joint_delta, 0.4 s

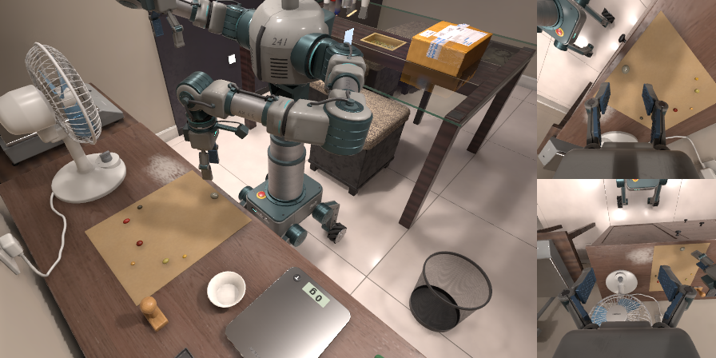R joints 118 35 -67 110 -58 115 -94, 362 -127 340, 0 0 -100, 0 100 0, 96. L joints 104 42 -90 110 98 -93 16, 464 163 126, -1 0 -100, 78 62 -1, 53. Torso joints 281. Base. Camera 785 730 698, -49 -53 -70, -73 68 -1

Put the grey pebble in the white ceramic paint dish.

L445493480504437542381500 B500500500
